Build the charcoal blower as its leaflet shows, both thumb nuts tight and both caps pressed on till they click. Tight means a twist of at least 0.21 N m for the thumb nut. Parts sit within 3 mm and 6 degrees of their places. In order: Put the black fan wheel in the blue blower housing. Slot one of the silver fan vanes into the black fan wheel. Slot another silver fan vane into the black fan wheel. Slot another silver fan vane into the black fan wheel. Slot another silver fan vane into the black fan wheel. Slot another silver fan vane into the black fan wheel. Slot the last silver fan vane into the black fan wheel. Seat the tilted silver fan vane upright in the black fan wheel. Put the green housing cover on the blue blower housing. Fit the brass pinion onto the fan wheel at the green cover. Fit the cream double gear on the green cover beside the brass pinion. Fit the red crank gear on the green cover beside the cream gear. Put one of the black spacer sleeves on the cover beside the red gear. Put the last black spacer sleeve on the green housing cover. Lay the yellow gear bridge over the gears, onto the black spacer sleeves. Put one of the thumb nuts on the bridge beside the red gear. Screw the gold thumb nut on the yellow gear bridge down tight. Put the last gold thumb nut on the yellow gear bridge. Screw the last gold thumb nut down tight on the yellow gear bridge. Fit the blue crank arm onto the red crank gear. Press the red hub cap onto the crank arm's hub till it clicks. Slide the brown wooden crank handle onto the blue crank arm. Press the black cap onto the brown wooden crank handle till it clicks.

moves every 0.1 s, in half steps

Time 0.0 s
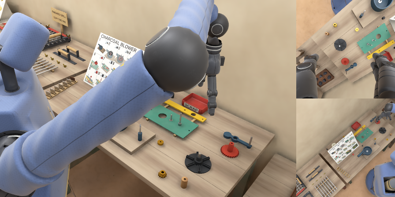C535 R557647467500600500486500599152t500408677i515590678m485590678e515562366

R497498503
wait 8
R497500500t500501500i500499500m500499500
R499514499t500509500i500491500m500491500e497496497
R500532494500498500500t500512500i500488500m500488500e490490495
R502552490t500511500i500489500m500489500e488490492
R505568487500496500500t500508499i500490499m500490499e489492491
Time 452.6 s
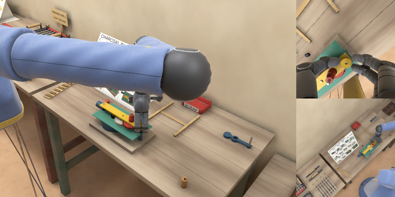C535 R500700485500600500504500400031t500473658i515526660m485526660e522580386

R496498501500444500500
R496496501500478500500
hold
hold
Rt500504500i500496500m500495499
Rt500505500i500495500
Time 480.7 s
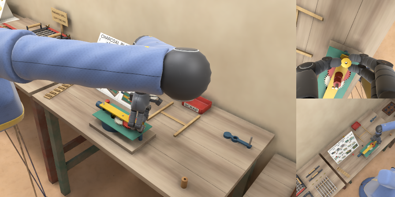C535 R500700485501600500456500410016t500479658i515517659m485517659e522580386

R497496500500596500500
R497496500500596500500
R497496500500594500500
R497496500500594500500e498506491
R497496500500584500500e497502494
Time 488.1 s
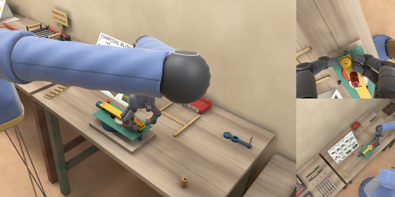C535 R500700484500600500408500460036t500470659i515528660m485528660e522581385

R497496503500406500500e500494494
R497496503500404500500e500494497
R496498501500406500500e499498496
R496496501500406500500e499498493
R496498498500406500500e497498494
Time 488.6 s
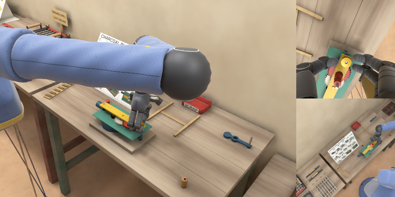C535 R500700485500600500472500404036t500470659i515528660m485528660e522580386

R496498498500404500500e497496494
R496498501500406500500e499500496
R497496503500432500500e500500494
R497498500500470500500
hold
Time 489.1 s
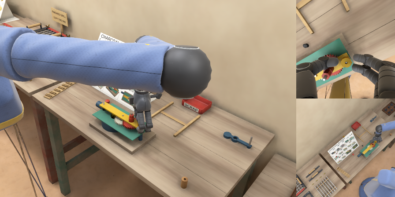C535 R500700485500600500528500404036t500470659i515528660m485528660e522579387

hold
Rt500503500i500499500m500498500
Rt500506500i500495500m500495500
Rt500506500m500495500
Ri500495500m500495500
Rt500502500i500495500m500495500
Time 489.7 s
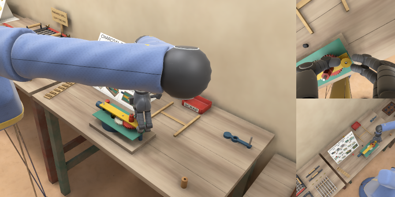C535 R500700484500600500528500404025t500476659i515524660m485523660e522579386

Rt500502500i500495500m500495500
Rt500502500i500495500m500495500
Rt500498500i500495500m500495500
Ri500495501m500495500
Rt500500499i500501500m500499499
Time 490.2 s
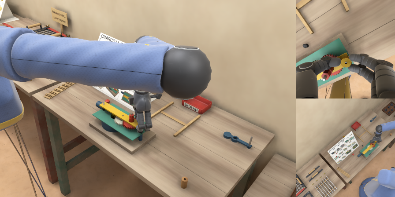C535 R500700484500600500528500404019t500476659i515517660m485517661e522579386

Rt500504499i500499499m500498499
Rt500506498i500498498m500497498
R497496503500502500500
R497496500500528500500t500505498i500496498m500496498
R497496500500564500500m500495498
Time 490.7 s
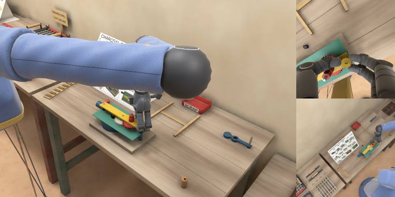C535 R500700484500600500521500402016t500478658i515517660m485517660e522579386

R499496501500588500500e497506494
R499496501499596499500t500505498i500496499m500495498e500502494
R497496500500596497500t500506498e499504496
R497496500501594499500i500495498e498506491
R497496500500596500500e498510491
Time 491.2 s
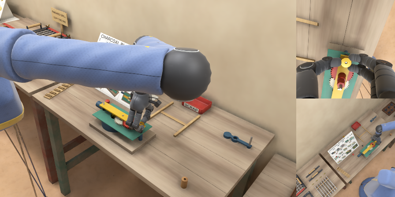C535 R500700485500600500440500420015t500479659i515517660m485516660e522580386

R499496499500594500500t500506497e498508491
R497496500500596500500e497508494
R497496500500594500500e499506493
R497496500500568500500e499504493
R497496500500530500500e497504497
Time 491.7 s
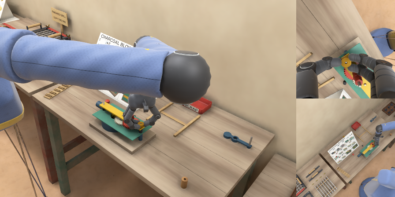C535 R500700484500600500401500487015t500479659i515516660m485516660e522581385

hold
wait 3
Rt500504498i500497499m500497498
Rt500501500i500499500m500499500
Rt500499500i500501500m500501500
Rt500498500i500502500m500502500
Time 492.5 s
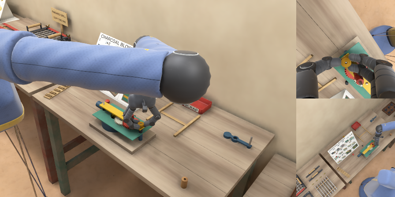C535 R500700484500600500401500489018t500477659i515518660m485517660e522581385

Rt500496500i500504500m500504500
Rt500495500i500507500m500507500
Rt500492500i500511500m500511500
Rt500496500i500508500m500508500
Ri500504500
hold
